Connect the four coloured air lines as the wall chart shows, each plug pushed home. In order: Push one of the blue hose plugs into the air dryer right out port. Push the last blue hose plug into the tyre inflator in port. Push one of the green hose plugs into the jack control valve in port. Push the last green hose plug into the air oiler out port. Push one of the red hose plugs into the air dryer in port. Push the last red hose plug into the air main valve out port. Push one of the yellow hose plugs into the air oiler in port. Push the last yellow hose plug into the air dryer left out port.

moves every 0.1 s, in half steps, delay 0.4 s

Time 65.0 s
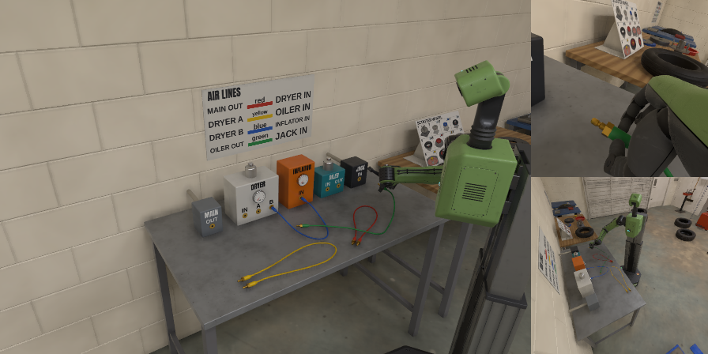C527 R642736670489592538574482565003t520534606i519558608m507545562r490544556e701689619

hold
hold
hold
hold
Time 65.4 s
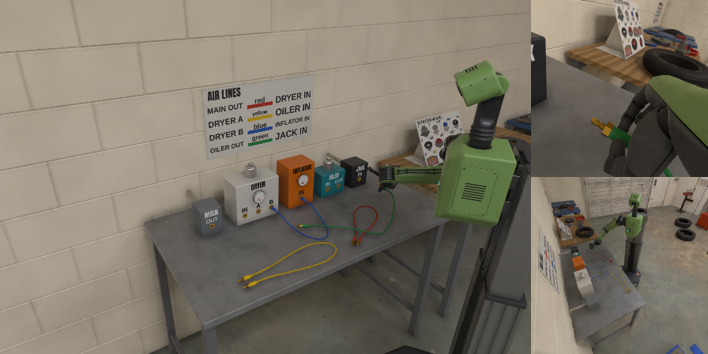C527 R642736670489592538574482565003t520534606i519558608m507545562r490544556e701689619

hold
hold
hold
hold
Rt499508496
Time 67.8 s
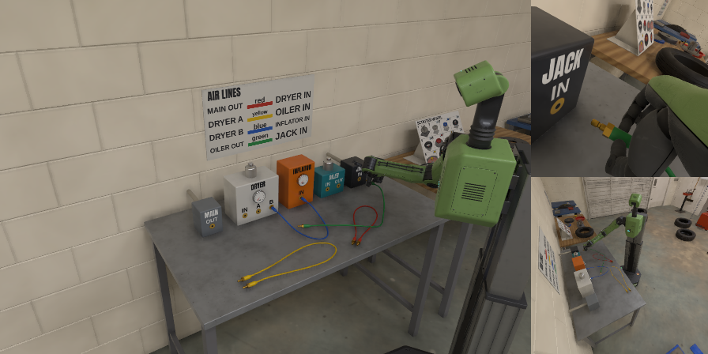C527 R633742692495597523576488564002t518534605i520558608m507545563r490544556e676694622

Rt502513493i502486492m500500499
Rt501509496i502490495r500500499
Rt501507497i501492496
R500500500
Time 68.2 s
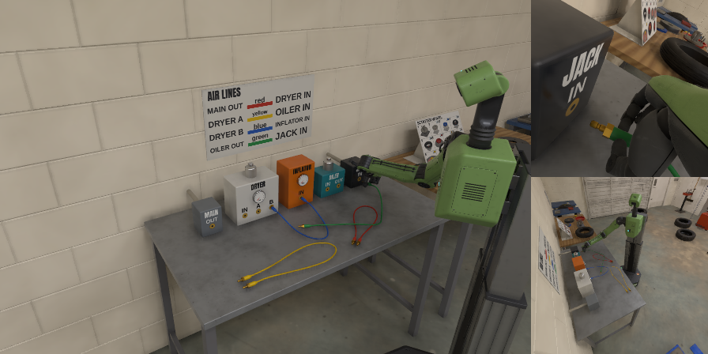C527 R630745696494598520577492563002t518535605i519558607m507545563r490544556e672694622

hold
R497500505499508502500
R491500513496522507500
R483500516494522510500
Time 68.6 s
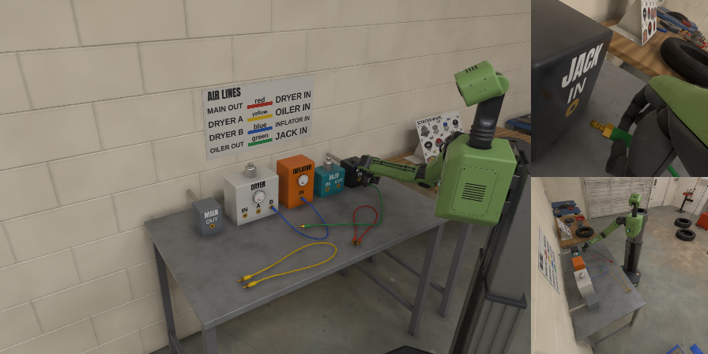C527 R631745696494598520577492563003t518534606i518558608m507545562r490544555e672694622

R484502518496512507500
R488500517497502505500t501509495i502490494r500499501
R491498515t501508496i502491495r500500501
R493496512499500502500
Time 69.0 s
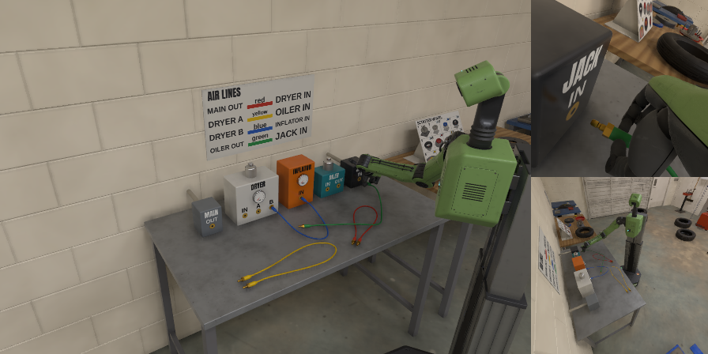C527 R629745698492598518584497554003t518534606i518558608m507545562r490544555e665692624

R493498512499500502500t500507497
R492498510
hold
hold
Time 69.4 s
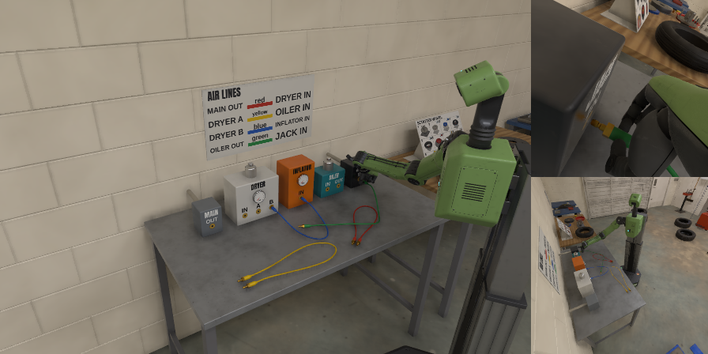C527 R627745701489598517585500553003t519534606i519558608m507545562r490543556e661690625

R500500502500500500500t502510495i502489494m500500501
Rt501508496i501491495
Ri501490495
R495498505500500502500t502511494i502488493
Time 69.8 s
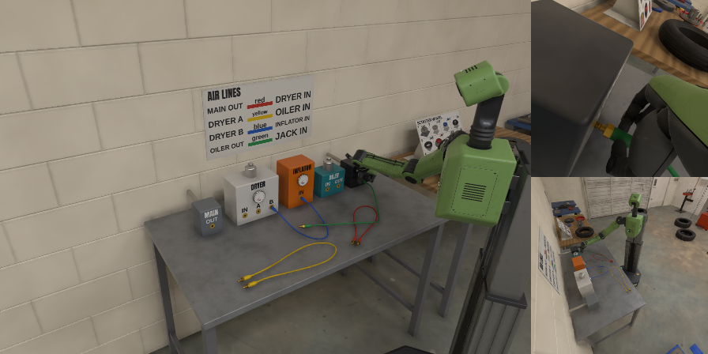C527 R626745702488598516585502553003t518534606i519558608m507545562r490544556e660690625

R491498513501500504500t502509495i502490494m500500499
R486496518501500506500t502511495i500488493
R484496518500500506500t502513494i500486491
R484496520500500506500t503515493i503485491
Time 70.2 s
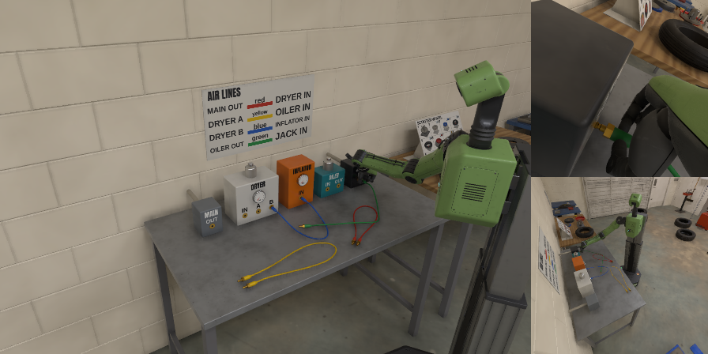C527 R626745703488598516585502553002t518534605i520558608m507545563r490544556e659689625

R483496523500498506500t505516491i504483489
R487498522499498504500t505517490i504482488
R491500515
R497500505502500500500t504517490
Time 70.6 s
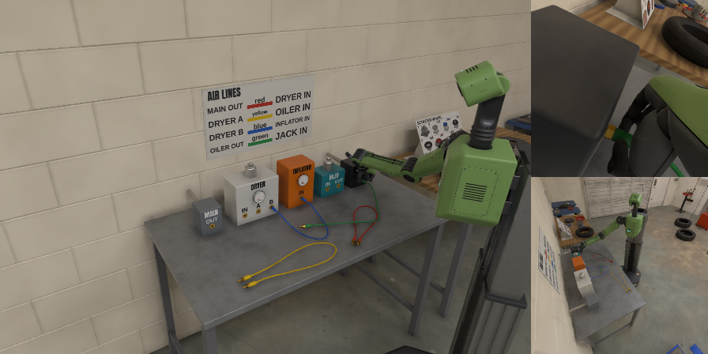C527 R624745705485598516585505552002t516535605i518558608m507545562r490544556e656687626

R502500500501500498500
R505500495501498496500
R508500490501498496500
R506500490501500498500t503516491i504483489
